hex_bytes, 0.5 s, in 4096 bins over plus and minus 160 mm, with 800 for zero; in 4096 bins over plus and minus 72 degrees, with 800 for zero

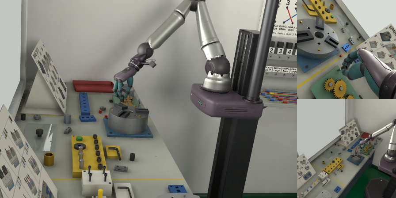R -58 536 1722, 0 100 0, -80 0 -60, 10, tips 14 33 124, 24 57 125, 6 60 125, -10 43 56, -22 42 51. Base. Camera 631, 3 30 95, 99 -11 0

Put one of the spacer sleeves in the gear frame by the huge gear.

8007FB8817F67F77FFFFF800800800800800800800800800800800800800800800800800800
